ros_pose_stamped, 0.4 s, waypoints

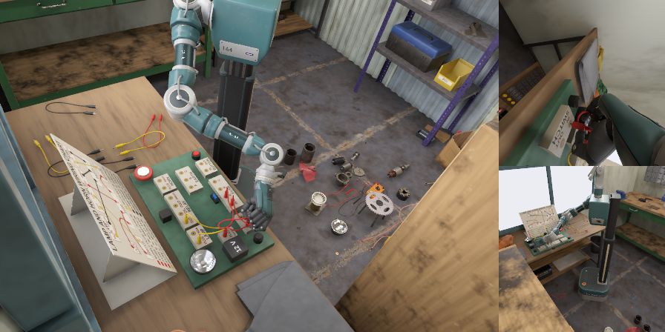R 582 180 840, 47 -53 -71, 75 66 0, 9, tips 18 30 107, 18 64 108, 7 43 75, -10 40 66, -21 39 60. Base. Camera 1211 182 1791, -67 -3 -74, -19 97 14
pose: {position: {x: 0.5817, y: 0.1798, z: 0.8403}, orientation: {x: 0.378, y: 0.843, z: -0.159, w: 0.349}}
gripper: {position: 0.0087}
thumb: {thumb_x: 0.0176, thumb_y: 0.0296, thumb_z: 0.1066}
index: {index_x: 0.0176, index_y: 0.0638, index_z: 0.1076}
middle: {middle_x: 0.0067, middle_y: 0.0427, middle_z: 0.0747}
ring: {ring_x: -0.0100, ring_y: 0.0401, ring_z: 0.0659}
little: {little_x: -0.0211, little_y: 0.0389, little_z: 0.0596}
base: {forward: 0.0000, left: 0.0000, turn_left: 0.000}

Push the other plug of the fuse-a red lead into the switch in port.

pose: {position: {x: 0.5841, y: 0.1786, z: 0.8418}, orientation: {x: 0.352, y: 0.831, z: -0.168, w: 0.397}}
gripper: {position: 0.0092}
thumb: {thumb_x: 0.0176, thumb_y: 0.0295, thumb_z: 0.1066}
index: {index_x: 0.0174, index_y: 0.0644, index_z: 0.1074}
middle: {middle_x: 0.0058, middle_y: 0.0437, middle_z: 0.0758}
ring: {ring_x: -0.0100, ring_y: 0.0401, ring_z: 0.0660}
little: {little_x: -0.0210, little_y: 0.0390, little_z: 0.0600}
